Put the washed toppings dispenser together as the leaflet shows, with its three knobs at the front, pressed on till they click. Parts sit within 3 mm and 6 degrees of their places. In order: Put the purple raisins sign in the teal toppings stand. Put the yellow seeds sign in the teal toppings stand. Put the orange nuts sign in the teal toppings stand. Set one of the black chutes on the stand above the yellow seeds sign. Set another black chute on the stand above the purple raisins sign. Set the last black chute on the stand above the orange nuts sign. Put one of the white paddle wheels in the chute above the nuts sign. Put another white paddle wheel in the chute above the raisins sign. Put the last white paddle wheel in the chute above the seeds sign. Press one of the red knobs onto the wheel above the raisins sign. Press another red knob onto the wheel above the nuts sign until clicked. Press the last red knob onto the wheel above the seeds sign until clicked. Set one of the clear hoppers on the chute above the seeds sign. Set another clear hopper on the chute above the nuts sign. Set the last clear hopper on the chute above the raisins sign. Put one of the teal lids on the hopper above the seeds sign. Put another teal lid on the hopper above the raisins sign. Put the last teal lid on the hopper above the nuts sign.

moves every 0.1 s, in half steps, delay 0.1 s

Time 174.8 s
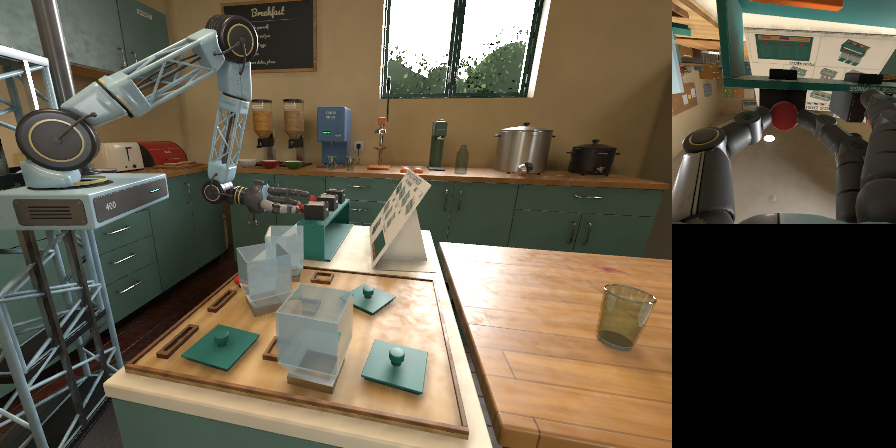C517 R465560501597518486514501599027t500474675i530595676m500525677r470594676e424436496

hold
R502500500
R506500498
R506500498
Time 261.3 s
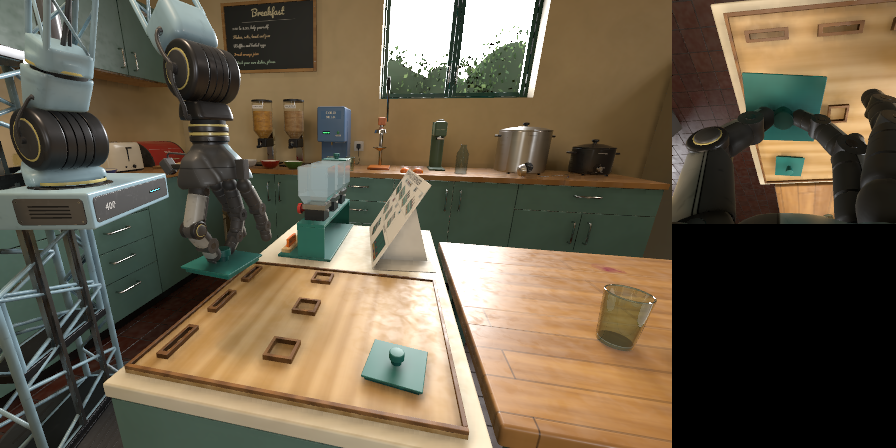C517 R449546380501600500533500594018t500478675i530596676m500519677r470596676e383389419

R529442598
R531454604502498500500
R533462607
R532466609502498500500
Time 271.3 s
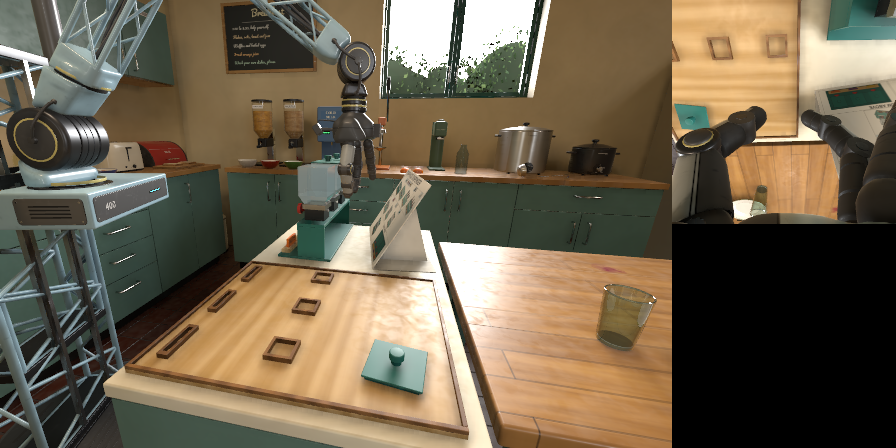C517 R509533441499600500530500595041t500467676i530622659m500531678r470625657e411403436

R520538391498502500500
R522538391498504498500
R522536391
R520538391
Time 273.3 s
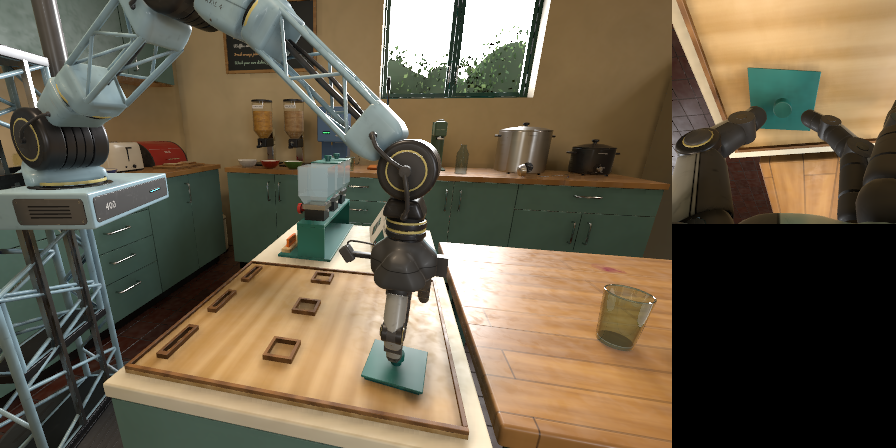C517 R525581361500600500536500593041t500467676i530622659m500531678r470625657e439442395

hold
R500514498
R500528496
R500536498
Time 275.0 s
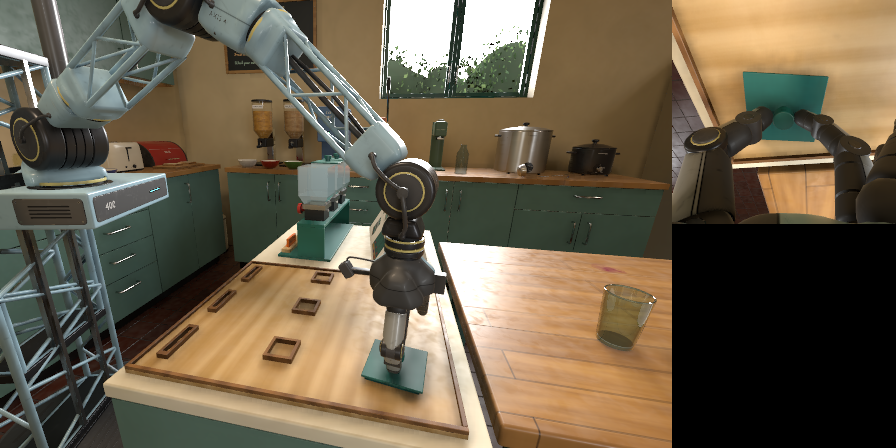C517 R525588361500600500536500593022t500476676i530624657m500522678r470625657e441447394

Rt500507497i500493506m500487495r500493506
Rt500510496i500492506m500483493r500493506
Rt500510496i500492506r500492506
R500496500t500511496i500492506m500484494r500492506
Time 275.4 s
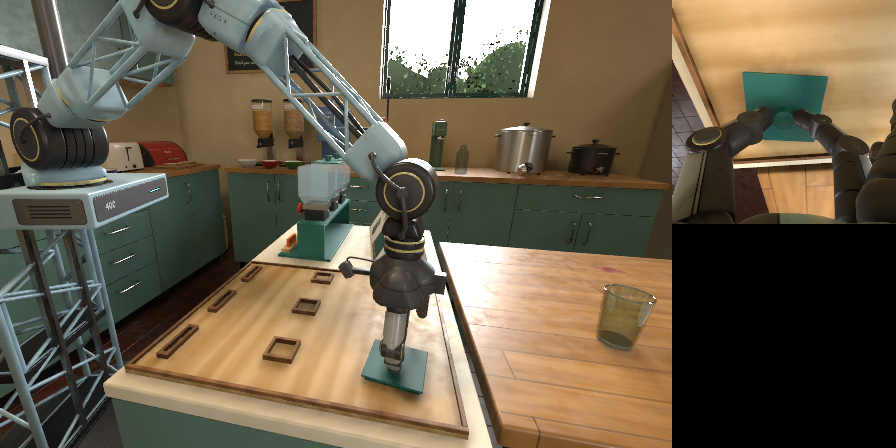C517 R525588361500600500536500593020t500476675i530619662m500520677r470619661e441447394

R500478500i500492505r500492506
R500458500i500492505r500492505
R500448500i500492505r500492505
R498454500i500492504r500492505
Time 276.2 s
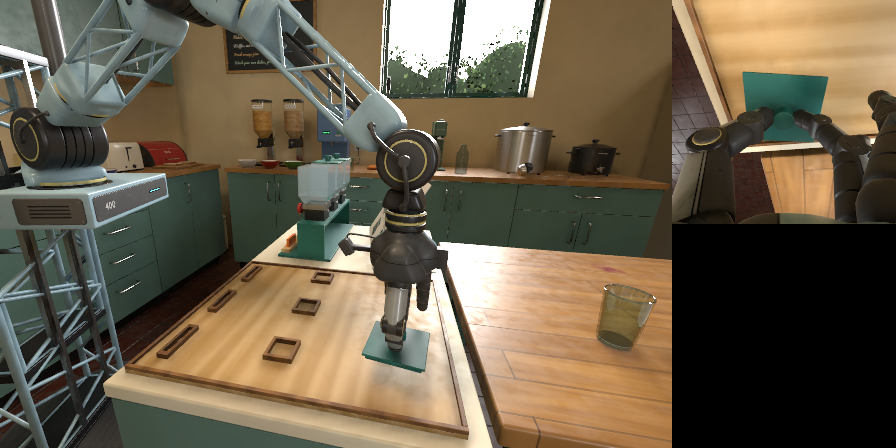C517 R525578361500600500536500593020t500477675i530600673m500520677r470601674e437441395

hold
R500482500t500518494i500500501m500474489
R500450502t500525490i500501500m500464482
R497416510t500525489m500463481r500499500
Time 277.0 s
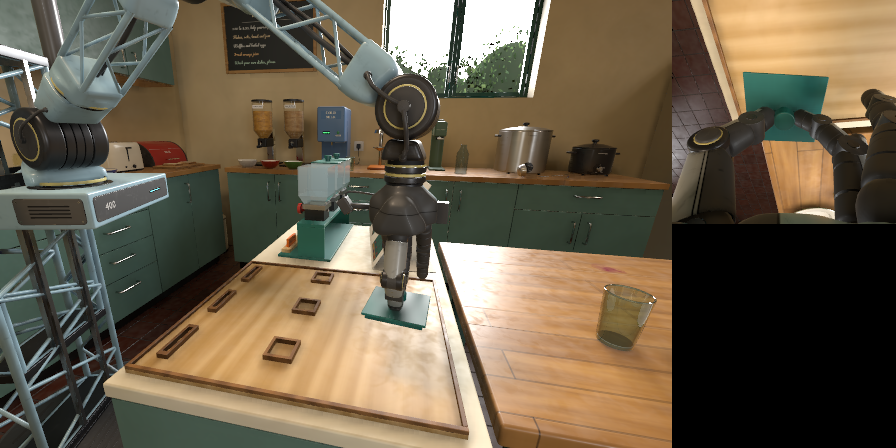C517 R524559365501600500536500593018t500478675i530595676m500520677r470597675e431429399

R476426589
R471440598502496502500
R469450604
R468456606500496500500
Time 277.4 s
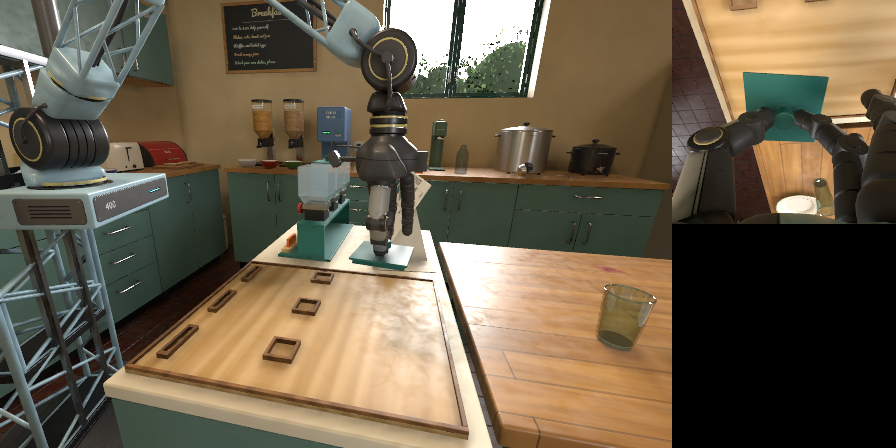C517 R519543381501600500534500594018t500478675i530595676m500520677r470595676e422416409

R468460610e462456559
R468460610500496502500e462460557
R468460608e462464551
R468460606502498502500e461464547
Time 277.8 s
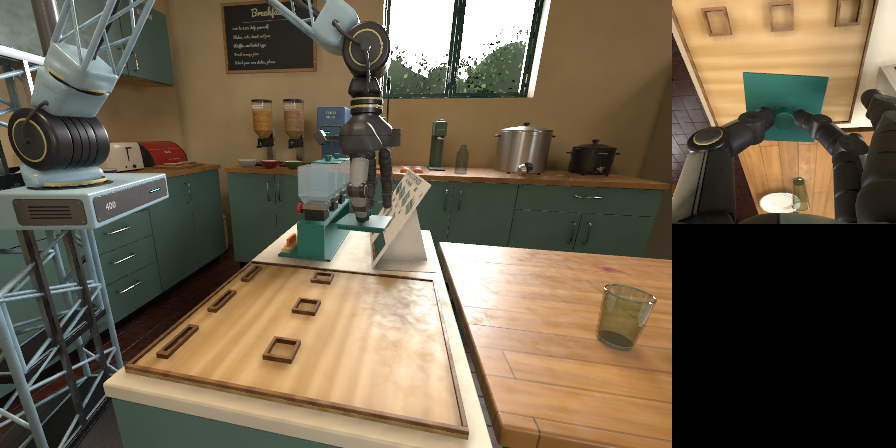C517 R512535403501600499532501595018t500478675i530595676m500520677r470595676e413406421

R466460608502498500500
R468458608
R468460608500496500500
R468460608500496502500
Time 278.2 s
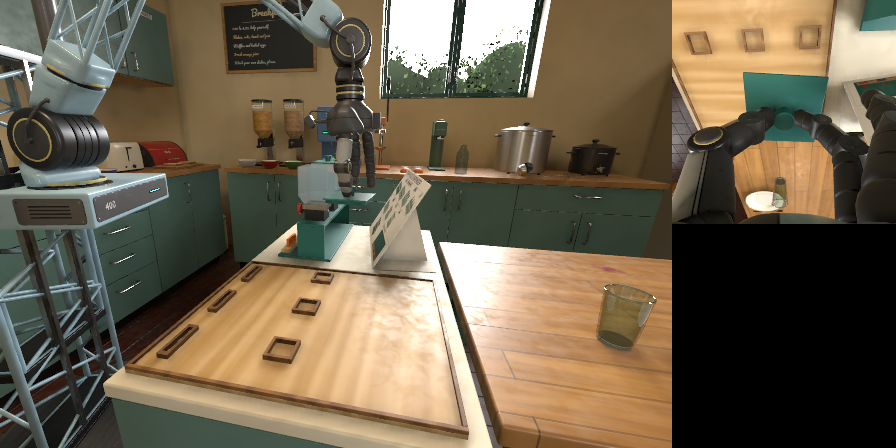C517 R505527424501600499531500595018t500478675i530595676m500520677r470595676e405399430

R468460608
R468460606502498502500
R468460606502496500500
R466458608
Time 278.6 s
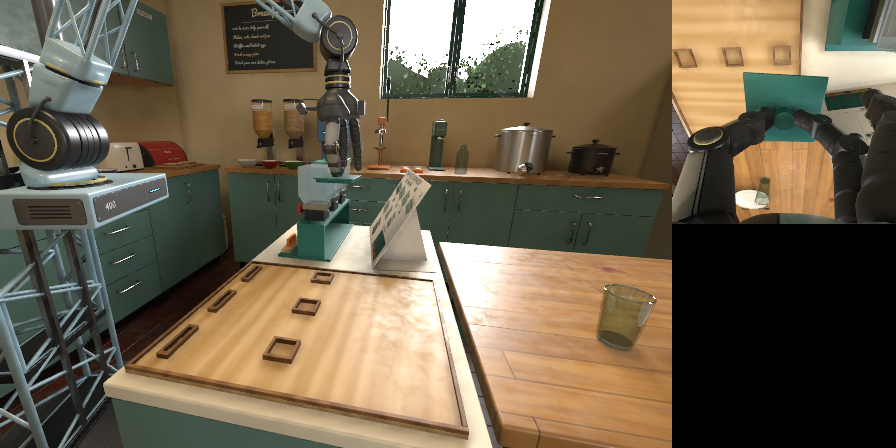C517 R499519446501600499529501596018t500478675i530595676m500520677r470595676e397394437

R466460608500496500500
R468460608
R468460608
R468458608502498500500
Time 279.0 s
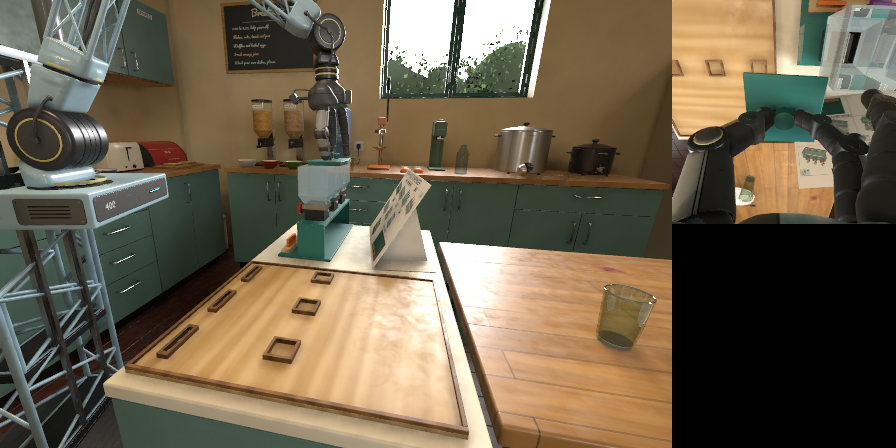C517 R492511467501600499526501596018t500478675i530595676m500520677r470595676e390391444

R466460608502496502500
R471476602500496502500
R474504590
R481534565500498500500
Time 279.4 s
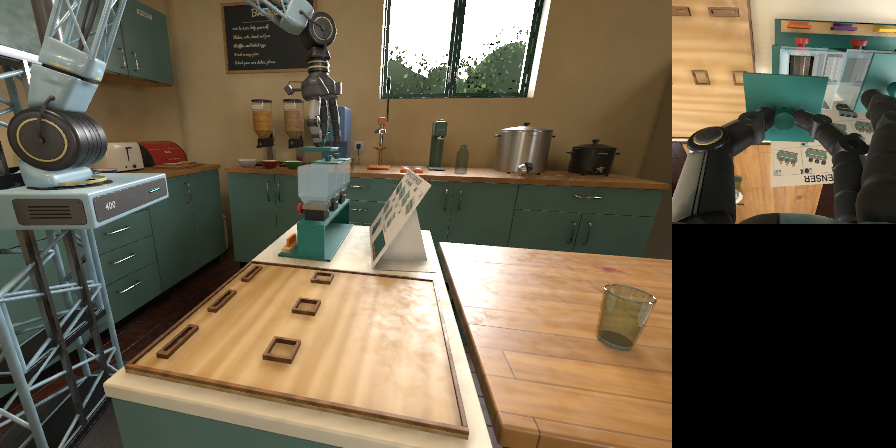C517 R486503489501600499525501597018t500478675i530595676m500520677r470595676e386390449

R490558531
R497554508
R500530498
hold
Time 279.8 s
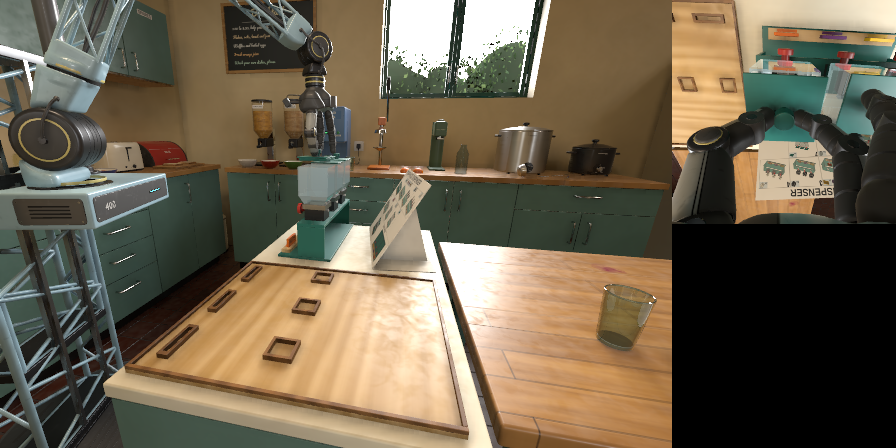C517 R483512498501600498524501597018t500478675i530595676m500520677r470595676e390392452

hold
hold
R502502500502500502500
R500504500
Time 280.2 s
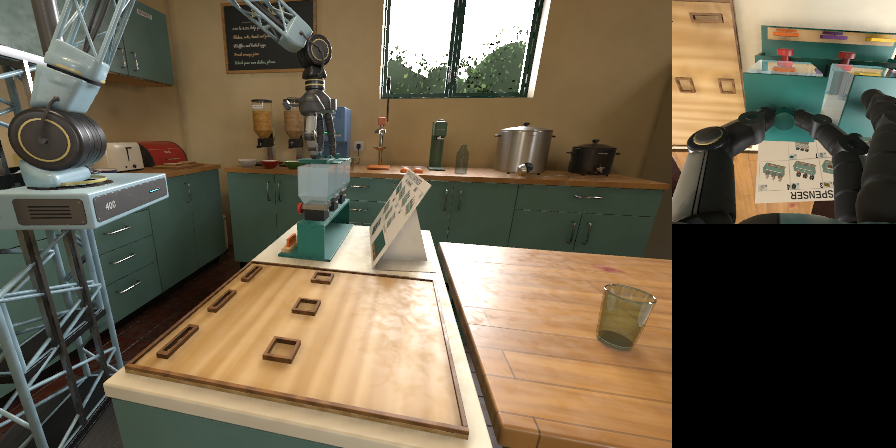C517 R483513497501600499524501597018t500478675i530595676m500520677r470595676e390392452

R502506498502500502500
R500508500
R500510500
R498512500
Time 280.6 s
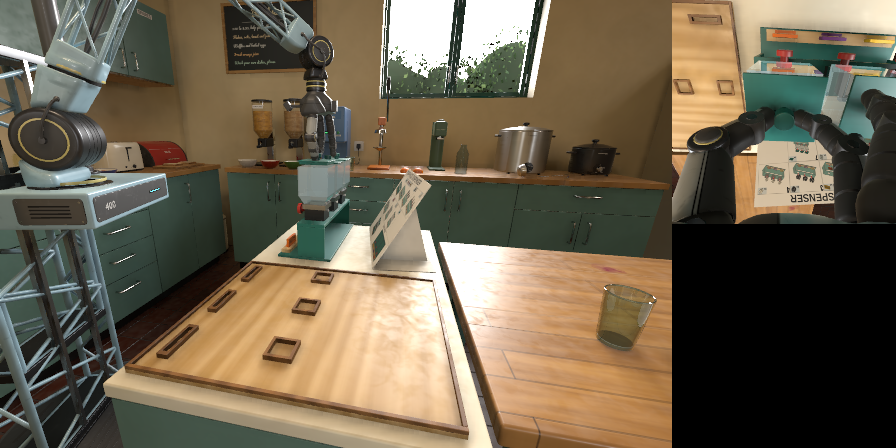C517 R483514497500600500524500597018t500478675i530595676m500520677r470595676e391392452

R500512500
R500510500
R500508500
hold
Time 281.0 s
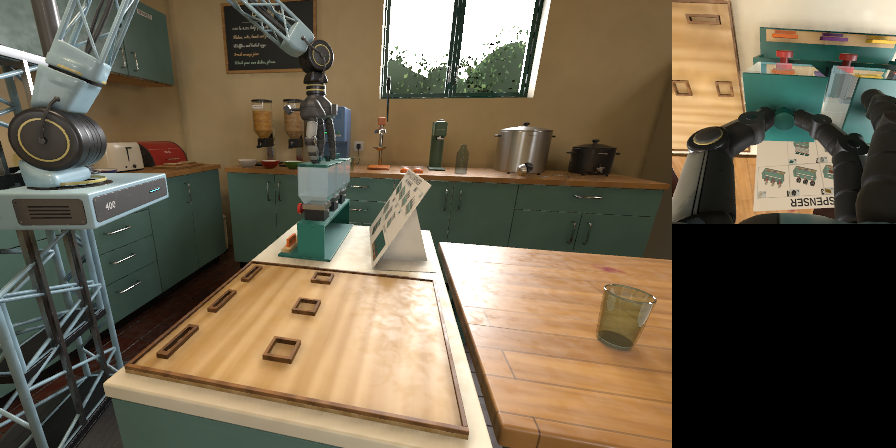C517 R483517497499600500524500597018t500478675i530595676m500520677r470595676e392393452

hold
hold
Rt500513495m500480492
Rt500499500m500499500
Rm500501500
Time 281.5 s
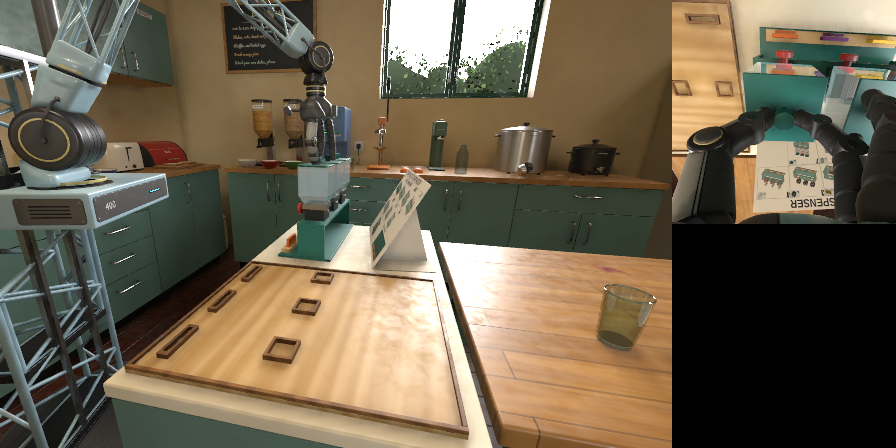C517 R483517497499600500524500597019t500478675i530595676m500520677r470595676e392393453

hold
Rt500500499
Rt500499500i500502499m500501500r500502499
Rt500495500i500504498m500505500r500504498
Rt500493500i500516492m500507500r500515492
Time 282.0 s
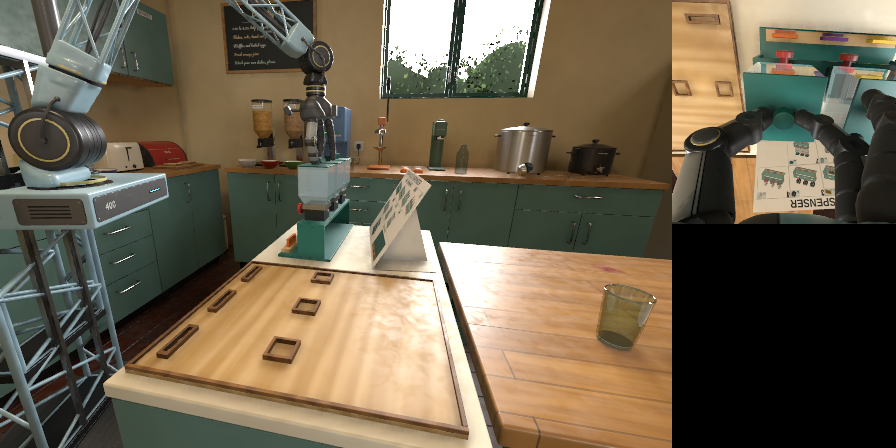C517 R483517497500600500524500597024t500475675i530596675m500523678r470596676e392393452

Ri500520489m500505500r500520488
Rt500497500i500516490r500519488
Ri500514490r500514490
Ri500510492r500510493
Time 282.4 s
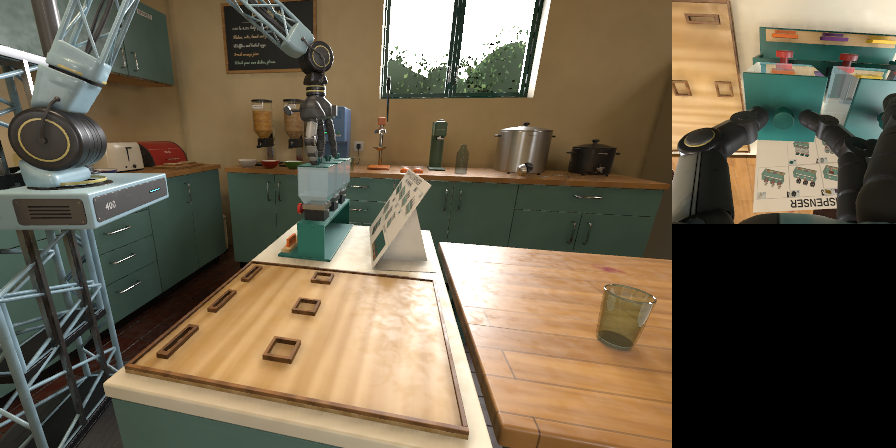C517 R483517497500600500524500597035t500469675i530615665m500528678r470616664e392393452

Rr500506495
Ri500502498
Ri500503497r500502498
R500494500r500504496
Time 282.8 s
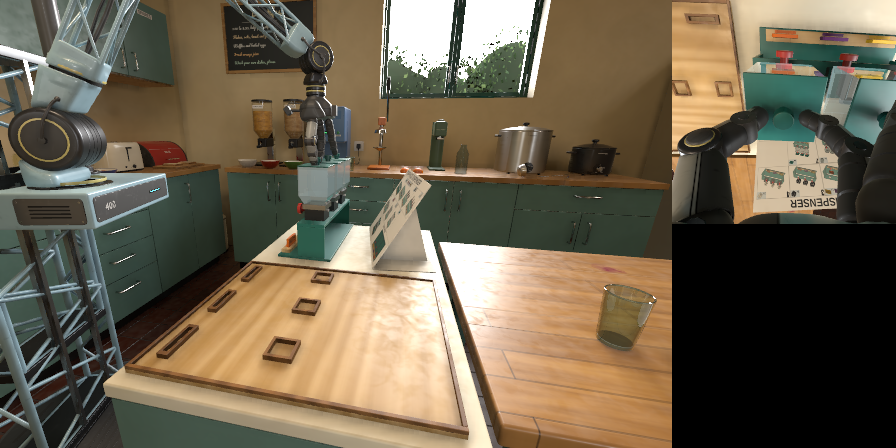C517 R483517497500600500524500597035t500469675i530622660m500528678r470621660e392393452

R498472500i500504496
R492448501
R476432504r500503497
R455434511i500503497
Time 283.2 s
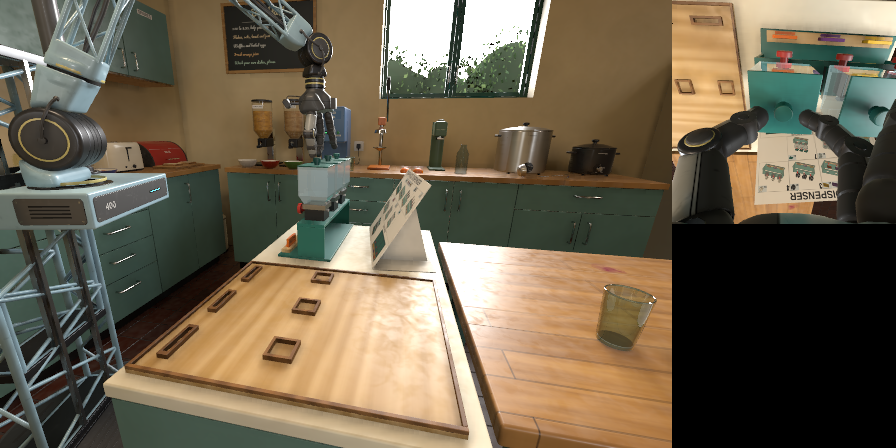C517 R482510498500600500524500597035t500469675i530622660m500528678r470622660e390392452

R435448515r500503497
R422464521
R416474520
R416476520i500503497r500503497
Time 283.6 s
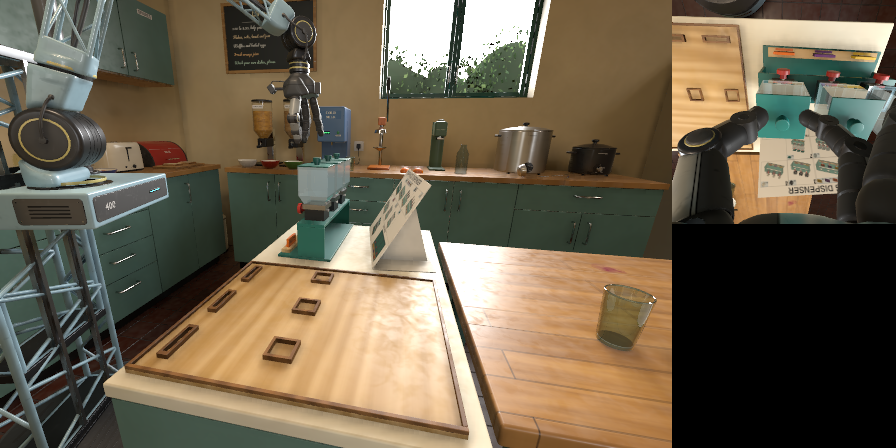C517 R469501501500600500524500597035t500469675i530621660m500528678r470621660e377387450

R416476520
R418478520
R429480517i500503497r500503497
R445484514
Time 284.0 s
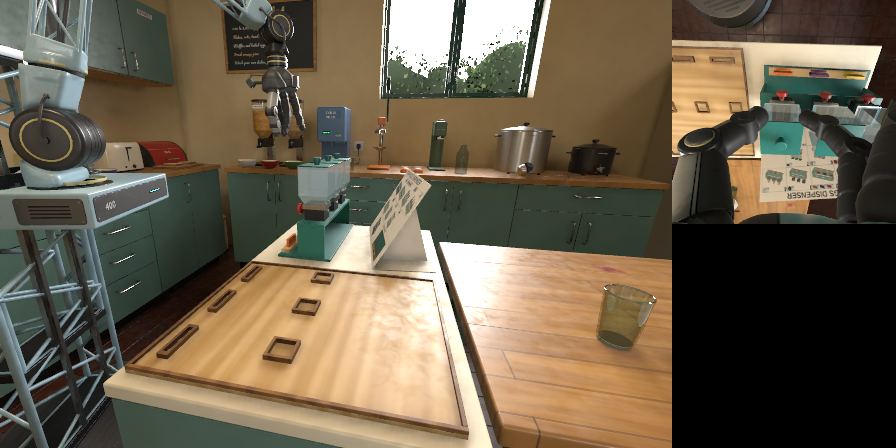C517 R452496505500600500524500597035t500469675i530620661m500528678r470620661e364383448

R469490508i500503497r500503497
Ri500503497r500503497
Ri500503497r500506494
Ri500503497
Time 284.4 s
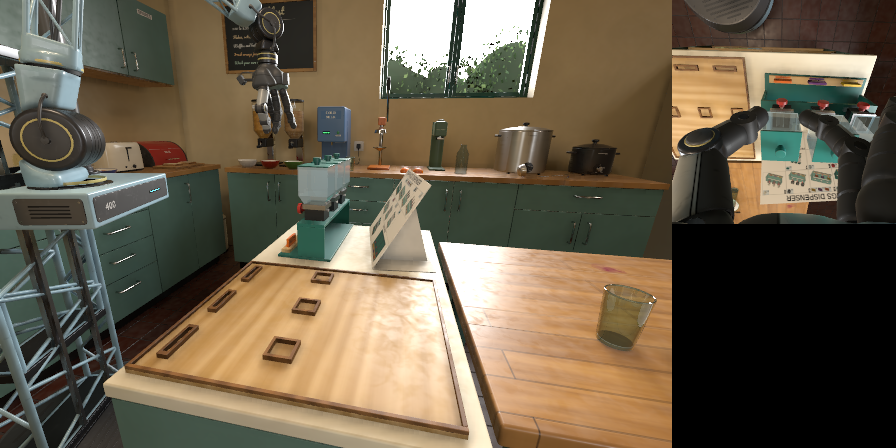C517 R447495506500600500524500597035t500469675i530618663m500528678r470618663e358382446

Ri500503497
Ri500504496
hold
Ri500506495
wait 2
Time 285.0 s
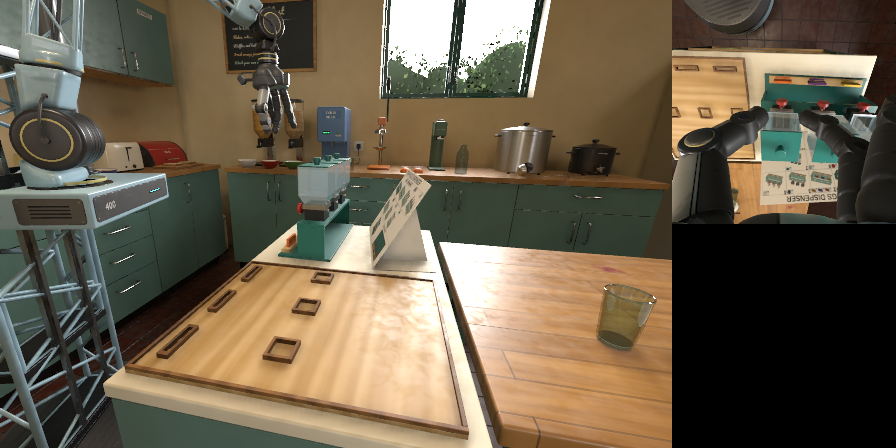C517 R447495506500600500524500597035t500469675i530616664m500528678r470619662e358382446

Ri500505496
Ri500505496
Ri500505496
Ri500504496
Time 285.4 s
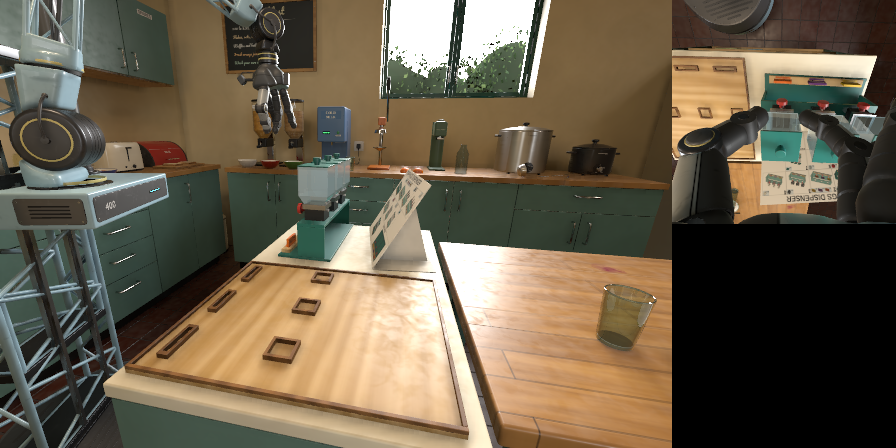C517 R447495506500600500524500597035t500469675i530621660m500528678r470619662e358382446

Ri500503497
hold
hold
hold
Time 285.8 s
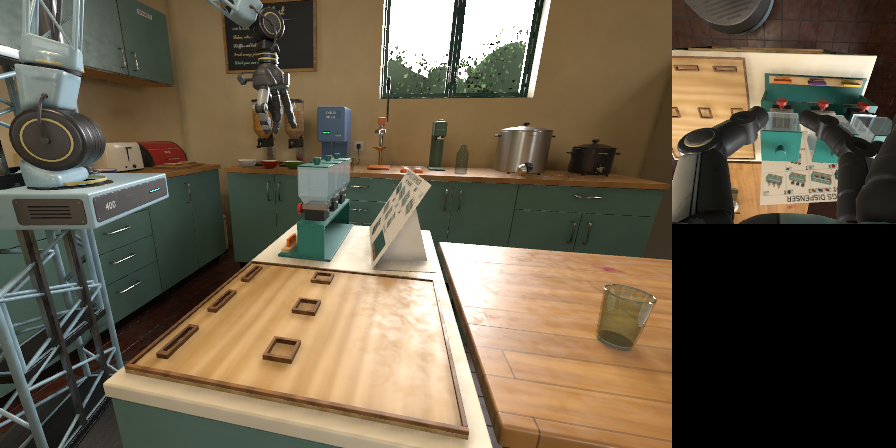C517 R447495506500600500524500597035t500469675i530624658m500528678r470619662e358382446

done
